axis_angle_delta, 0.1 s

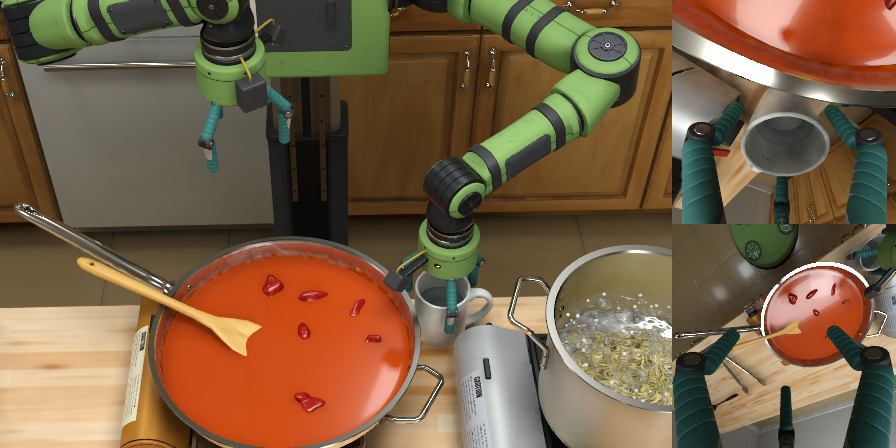R 433 -73 1301, 0 0 -100, 0 100 0, 102. L 455 202 1005, 0 0 -100, -44 -90 0, 96. Camera 1436 43 2192, -69 0 -72, 2 100 -1

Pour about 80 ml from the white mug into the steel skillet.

right position: 0.0 0.0 0.0; gripper: 10.2
left position: 0.0 0.0 0.0; rotation: -0.68 -0.44 -0.58 0.1; gripper: 6.0
